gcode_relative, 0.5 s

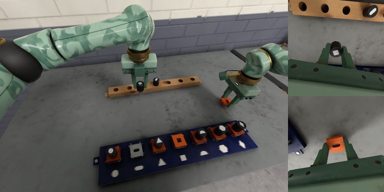R 504 -376 31, 0 0 -100, 100 8 0, 39. L 509 15 124, 1 -1 -100, 4 -100 1, 29. Base. Head 0 49. Camera 173 0 441, 66 0 -75, 0 -100 0

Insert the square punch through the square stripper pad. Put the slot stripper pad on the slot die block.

T1 G91 G1 X-0.3 Y-0.2 Z11.7 A0.0 B0.0 C0.0 S29.0
T2 G91 G1 X-94.4 Y-67.9 Z3.1 A0.2 B0.0 C-10.6 S18.8
